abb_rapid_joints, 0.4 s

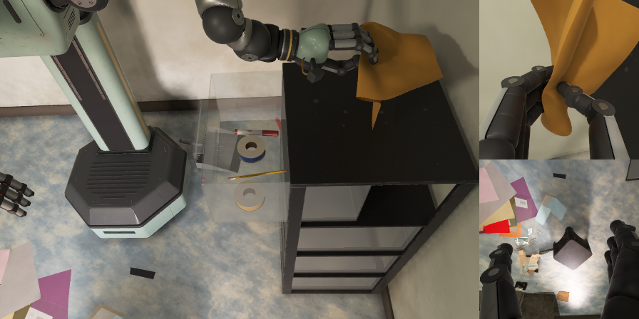R joints 121 -8 -116 70 -71 38 78, 554 78 938, 0 0 -100, 0 100 0, 126, tips 0 -75 145, 23 74 147, 0 74 147, -23 74 147. L joints -6 134 -36 107 -64 -43 -156, 306 850 1061, 0 98 -21, -1 -21 -98, 0, tips 0 5 142, 23 -7 145, 0 -12 148, -23 -7 146. Torso joints 610. Camera 896 646 1560, -57 -7 -82, -2 100 -8
T_ROB_R: MoveAbsJ [120.5,-8.3,-116.3,70.5,-71.0,38.5,78.2], vmax, fine, tool0;
T_ROB_R: g_MoveTo 126.1;
T_ROB_R: Set_thumb [0.0,-75.3,145.1];
T_ROB_R: Set_index [23.0,73.6,146.7];
T_ROB_R: Set_middle [0.0,73.6,146.7];
T_ROB_R: Set_ring [-23.0,73.6,146.7];
T_ROB_L: MoveAbsJ [-6.4,134.3,-36.5,107.5,-63.9,-43.3,-155.9], vmax, fine, tool0;
T_ROB_L: g_MoveTo 0.0;
T_ROB_L: Set_thumb [0.0,5.4,142.4];
T_ROB_L: Set_index [23.0,-6.7,145.2];
T_ROB_L: Set_middle [0.0,-12.3,147.6];
T_ROB_L: Set_ring [-23.0,-7.1,145.8];
Set_torso [609.7];

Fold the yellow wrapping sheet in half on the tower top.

T_ROB_R: MoveAbsJ [120.7,-8.3,-116.3,70.4,-71.1,38.6,78.1], vmax, fine, tool0;
T_ROB_L: MoveAbsJ [-13.6,130.9,-40.1,96.5,-53.1,-48.1,-160.8], vmax, fine, tool0;
T_ROB_L: Set_thumb [0.0,1.8,140.8];
T_ROB_L: Set_index [23.0,-5.6,144.8];
T_ROB_L: Set_middle [0.0,-5.0,145.1];
T_ROB_L: Set_ring [-23.0,-5.2,145.1];
Set_torso [608.4];
